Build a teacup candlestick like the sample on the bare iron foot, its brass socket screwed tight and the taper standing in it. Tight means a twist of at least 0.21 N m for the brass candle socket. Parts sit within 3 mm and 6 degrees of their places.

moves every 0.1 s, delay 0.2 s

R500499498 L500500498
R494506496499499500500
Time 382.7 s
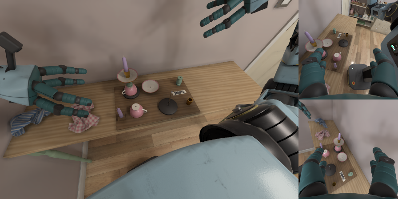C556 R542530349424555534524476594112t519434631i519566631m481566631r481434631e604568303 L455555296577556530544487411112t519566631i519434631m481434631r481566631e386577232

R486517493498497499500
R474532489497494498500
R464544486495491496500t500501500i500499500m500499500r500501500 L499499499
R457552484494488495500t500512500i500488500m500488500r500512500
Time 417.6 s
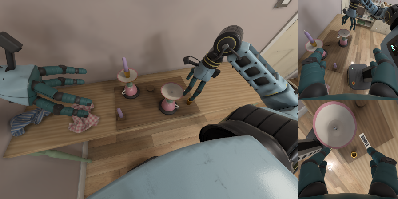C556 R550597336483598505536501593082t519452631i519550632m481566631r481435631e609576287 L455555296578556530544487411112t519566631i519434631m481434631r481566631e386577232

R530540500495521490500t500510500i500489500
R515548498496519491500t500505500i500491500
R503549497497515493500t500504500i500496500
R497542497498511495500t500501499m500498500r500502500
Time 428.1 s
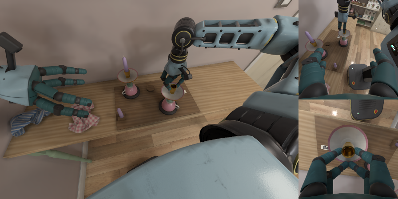C556 R525595339500600500405500470024t518480631i519520631m481507627r481494627e597533312 L456555296577556530544487411112t519566631i519434631m481434631r481566631e386577232

R493500498500456500500t500495500i500505500m500505500r500495500
R489500495500433500500t500490499i500509499m500515502r500484502
R489499493500423500500t500493500i500507500m500516503r500483503
R490499490500420500500t500497500i500503500m500514503r500485503e494497505
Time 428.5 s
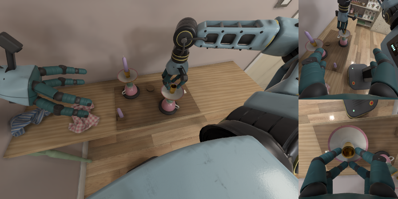C556 R526595339500600500402500478030t518477631i519523631m481510627r481492627e597534311 L455555296577556530544487411112t519566631i519434631m481434631r481566631e386577232

R493499488500419500500m500509502r500490502e496501504
R495499487500419501500i500499500
R498500486500419501500
R501500486500419501500
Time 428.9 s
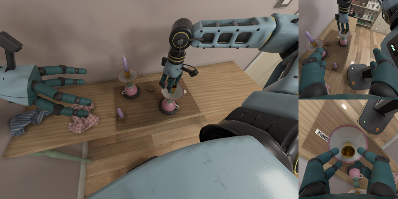C556 R523595337500600500451500413042t518471631i519529631m481525630r481475631e595532313 L456555296577556530544487411112t519566631i519434631m481434631r481566631e386577232

R504499486500419500500m500501500
R506499487500419500500e508510496
R509499489500419500500
R511500491500419500500
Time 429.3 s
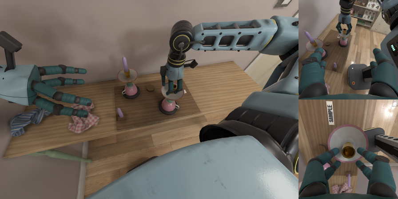C556 R522595333500600500525500403041t518472631i519529631m481527631r481473631e596533312 L456555296577556530544487411112t519566631i519434631m481434631r481566631e386577232

R512500494500419501500
R513500496500419501500
R513500499500419500500
R513500502500419500500
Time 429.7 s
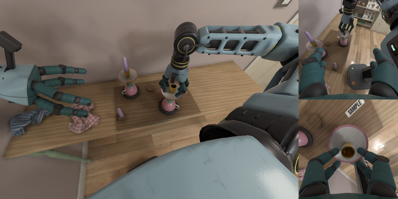C556 R525595330500600500595500467041t518472631i519529631m481528631r481473631e599537310 L455555296577556530544487411112t519566631i519434631m481434631r481566631e386577232

R512499504500419500500
R510499507500419500500
R508499509500419500500
R506499511500419500500e500503501
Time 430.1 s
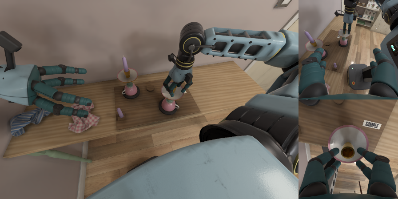C556 R529595330500600500591500542041t518472631i519529631m481528631r481472631e602541308 L455555296577556530544487411112t519566631i519434631m481434631r481566631e386577232

R503500512500419500500
R501500512500419500500
R498500511500419501500t500505500i500495500m500495500r500505500
R495499510500419501500
